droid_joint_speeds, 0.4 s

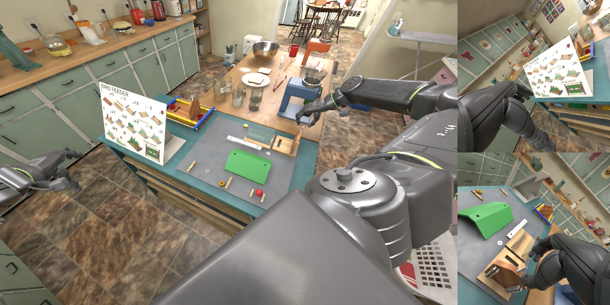R joints 49 104 -76 77 147 -53 -80, 344 -614 187, 0 0 -100, 87 49 0, 32, tips 13 17 105, 20 62 105, 5 61 105, -9 34 56, -18 33 50. L joints 91 62 -94 125 43 -56 63, 533 171 276, 25 -6 -97, -93 25 -26, 81, tips 13 10 103, 18 -89 104, 3 -90 105, -11 -90 102, -24 -88 86. Torso joints 837. Base. Head -35 52. Camera 114 -45 640, 50 -35 -79, -57 -82 0

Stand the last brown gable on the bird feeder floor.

[0.00, -0.02, -0.04, -0.01, 0.03, 0.03, -0.04, 0.60, 0.000, 0.000, 0.000, 0.000, 0.000, 0.000, 0.000, 0.000, 0.000, 0.000, 0.000, 0.000, 0.000, 0.000, 0.000, 0.00, 0.00, 0.00, 0.00, 0.00, 0.00, 0.00, 0.00, 0.000, 0.000, 0.000, 0.000, 0.000, 0.000, 0.000, 0.000, 0.000, 0.000, 0.000, 0.000, 0.000, 0.000, 0.000, 0.000, 0.000, 0.000, 0.000, 0.00, 0.00]
